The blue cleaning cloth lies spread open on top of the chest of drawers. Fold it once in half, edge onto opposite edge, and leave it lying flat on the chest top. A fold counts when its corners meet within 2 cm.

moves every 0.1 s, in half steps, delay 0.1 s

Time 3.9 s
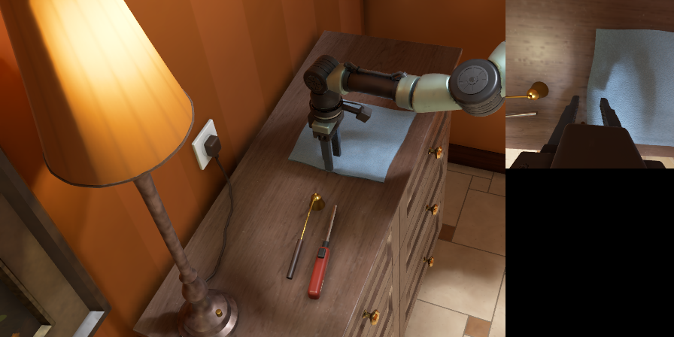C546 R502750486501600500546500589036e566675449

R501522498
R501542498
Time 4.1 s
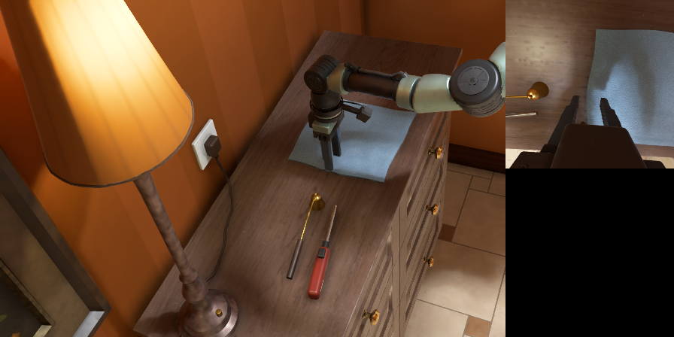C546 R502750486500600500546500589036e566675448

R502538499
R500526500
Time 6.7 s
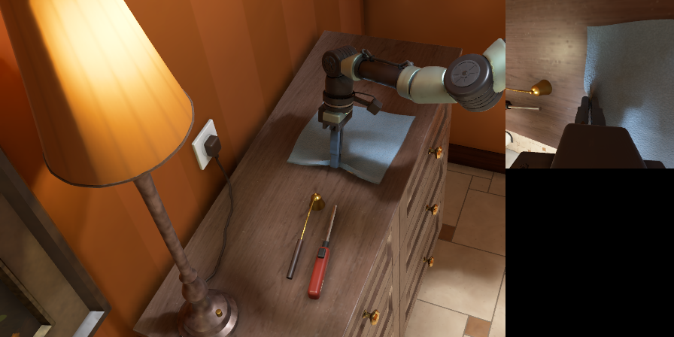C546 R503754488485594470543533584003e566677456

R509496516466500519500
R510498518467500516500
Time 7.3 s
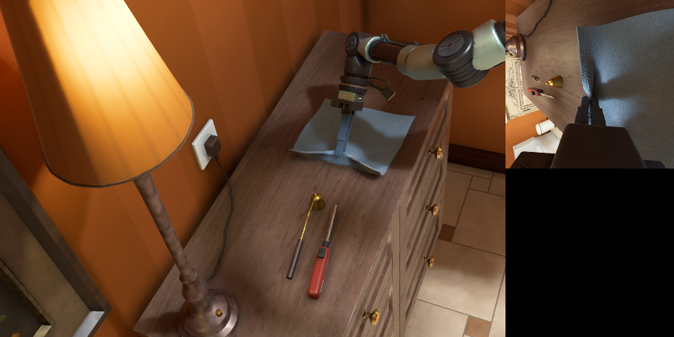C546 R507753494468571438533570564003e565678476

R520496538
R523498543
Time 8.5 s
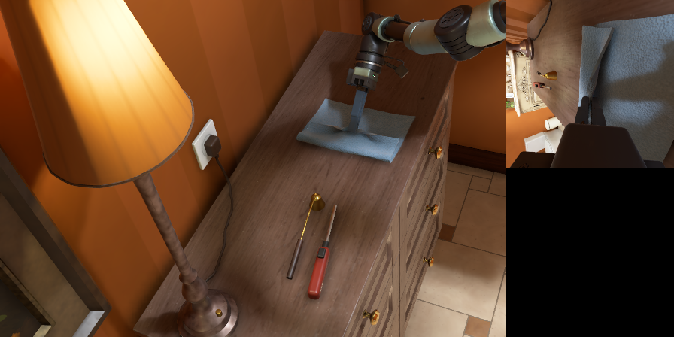C546 R516752512467567434531574560003e570678494

R540504571513500494500
R538508570511500495500
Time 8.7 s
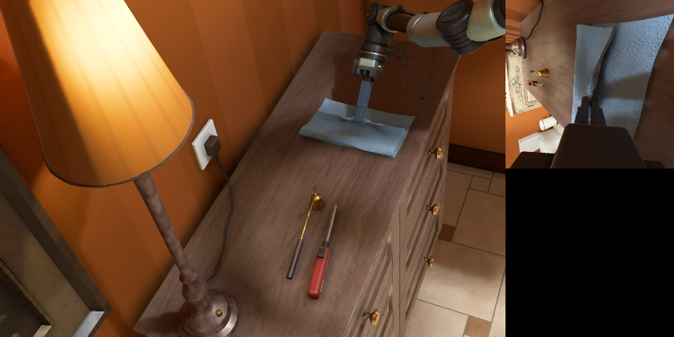C546 R521752520468571438532570564003e571677498

R530510558513500494500
R523508541513500494500
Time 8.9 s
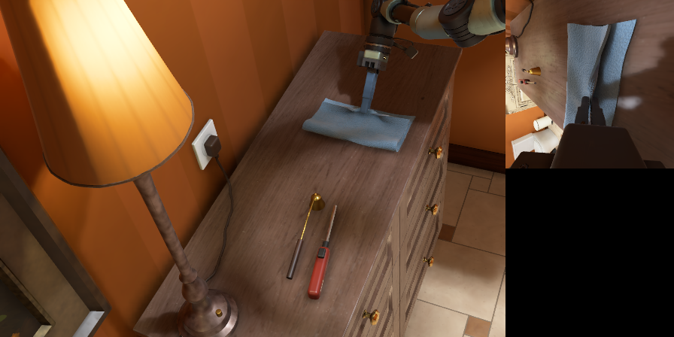C546 R525753528470574441534567566003e574677503

R517508528
R510506518503502497500
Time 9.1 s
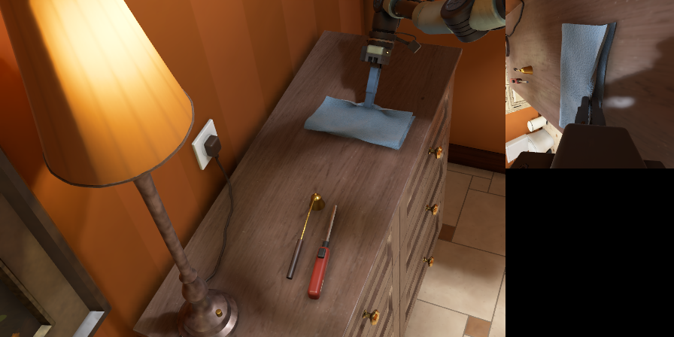C546 R528754533471578444535563569003e575677505

R502502508
R501500502
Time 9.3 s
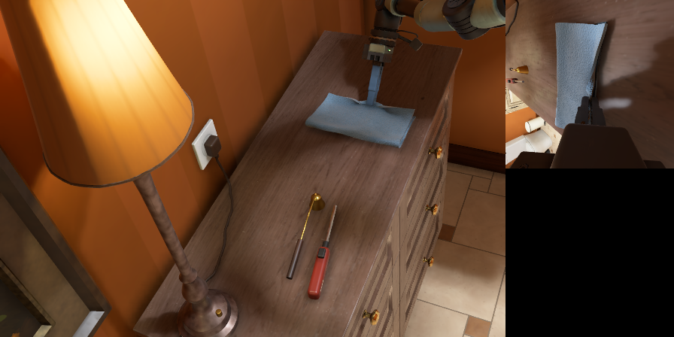C546 R529755535472579445536562570003e576676506

hold
hold
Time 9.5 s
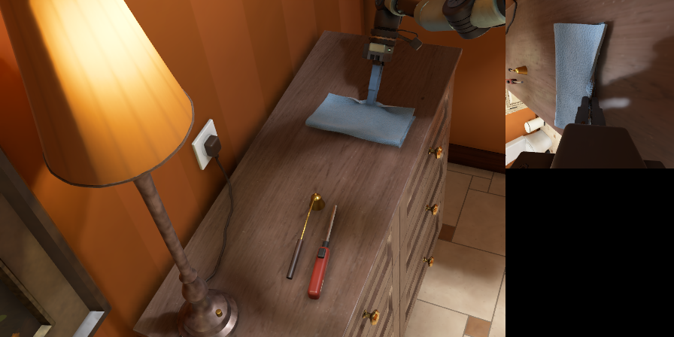C546 R529755535472579445537561570003e576676506

R500500500500500500521
hold
hold
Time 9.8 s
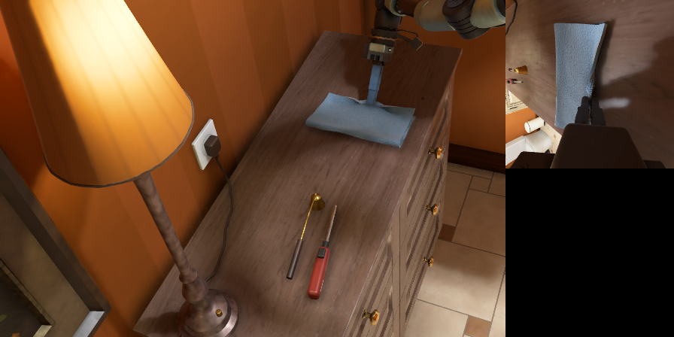C546 R529755535472579445536562570003e576676506

hold
hold
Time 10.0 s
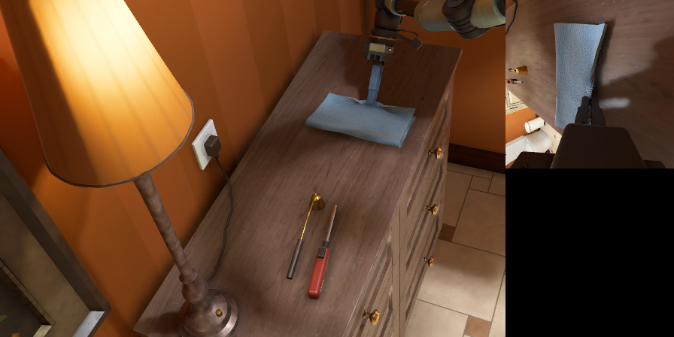C546 R529755535472579445536562570012e576676507

hold
R501498502
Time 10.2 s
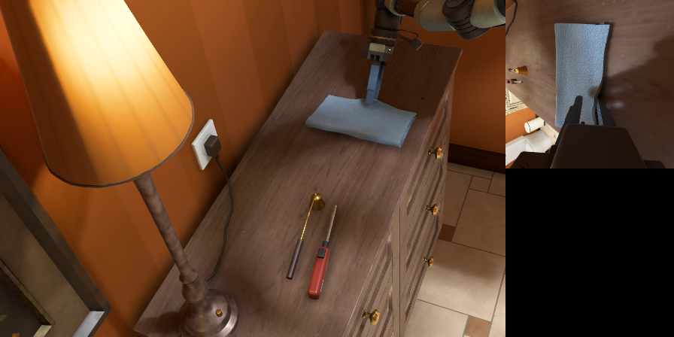C546 R529755535472579445536561570024e576676506

R504486507
R509468516502500499500e487486500
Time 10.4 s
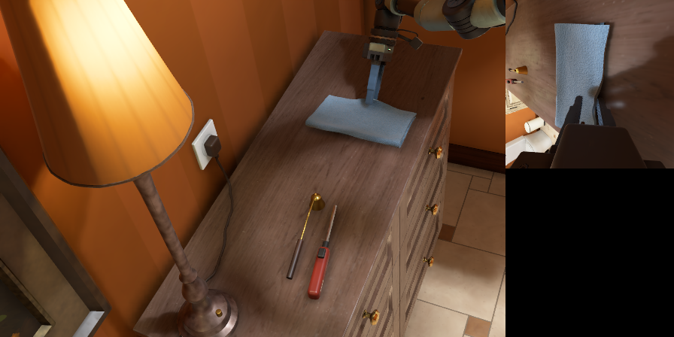C546 R529754536472579445537561570024e576676506

R511450524511498495500e472480477
R514434527522500489500
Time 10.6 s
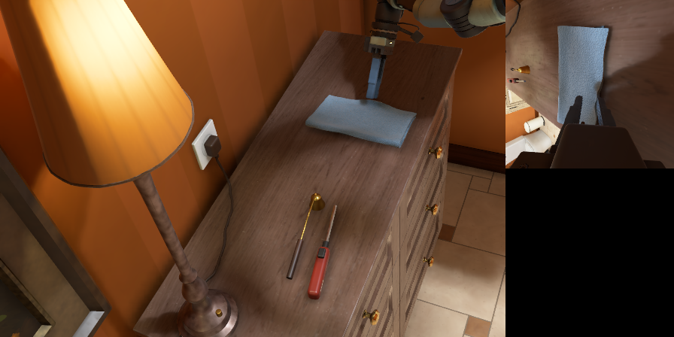C546 R531750538472580447537560571024e575675506

R518420520529500485500
R522408510532498482500
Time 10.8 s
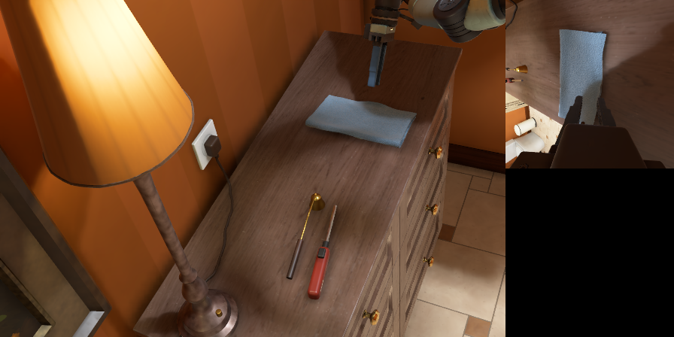C546 R533742541476586455540551577024e570673501

R527406500532498482500e457474421
R533408490532500482500e457462413
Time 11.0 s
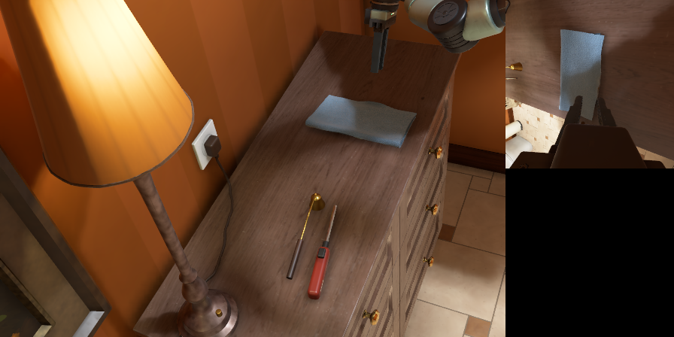C546 R535731542483593467542537583024e566673492

R542416481534500481500e463462407
R547428477532500482500e473464410
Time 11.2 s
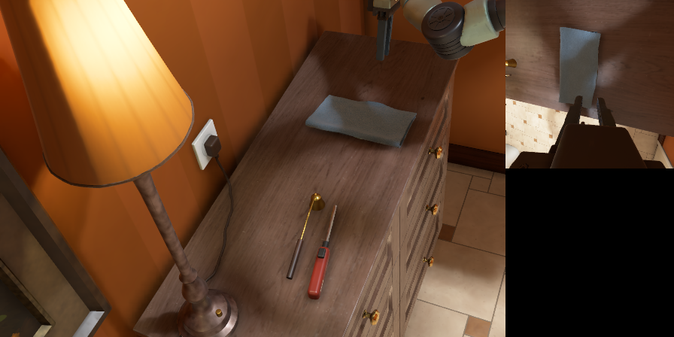C546 R539721540488597479545524586024e561668483

R533458484517500488500e488480447
Re498492486
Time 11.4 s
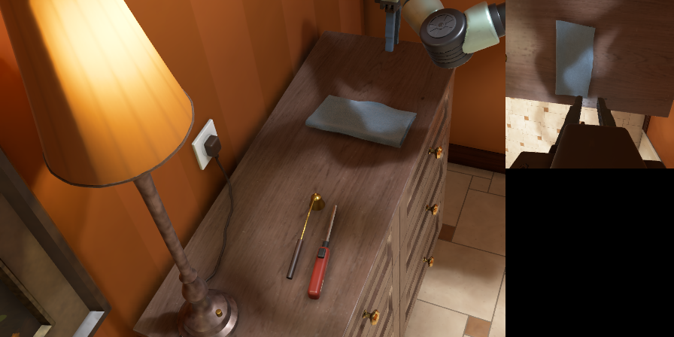C546 R544714538493599490546512588024e558665472

hold
hold
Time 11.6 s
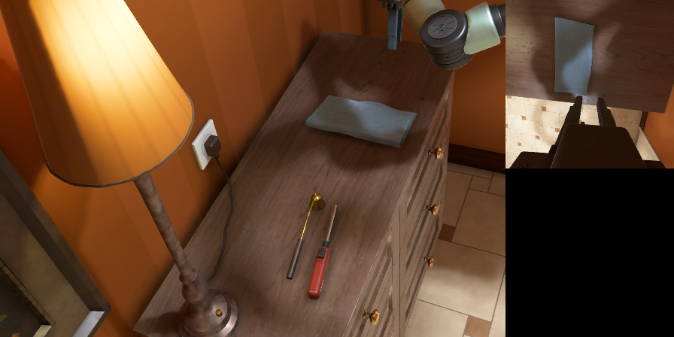C546 R545713538494599491546511588024e558664470

hold
hold
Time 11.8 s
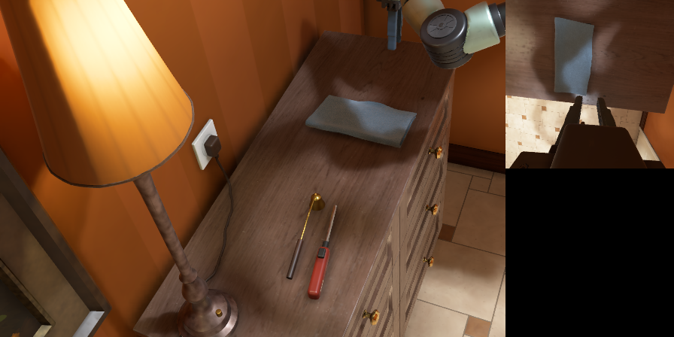C546 R544713538495599490546511588024e558664470

R500500500
hold
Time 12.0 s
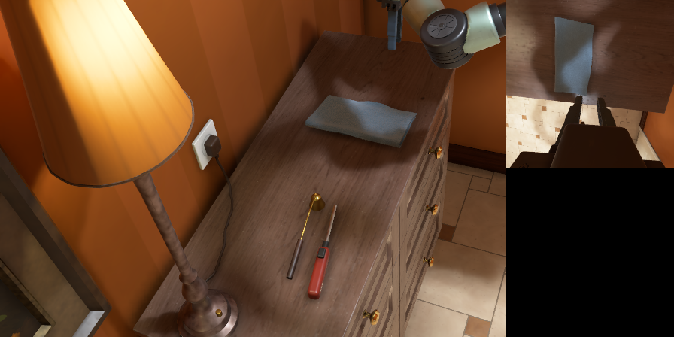C546 R545713538495599490546511588024e558664470

hold
hold
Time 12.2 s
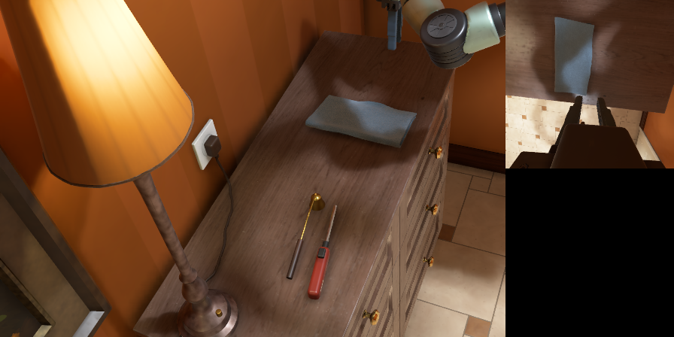C546 R544713538495599490546511588024e558664470

hold
hold
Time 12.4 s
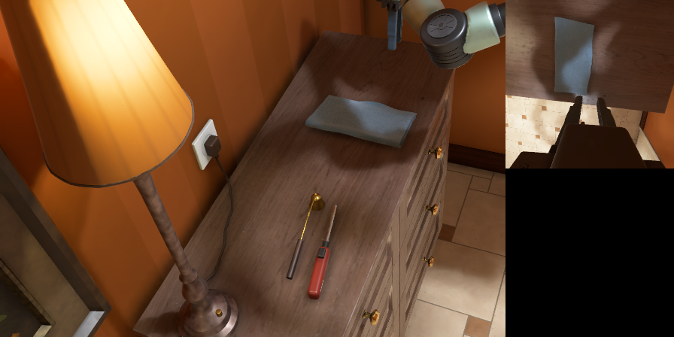C546 R544713538495599490546511588024e558664470

hold
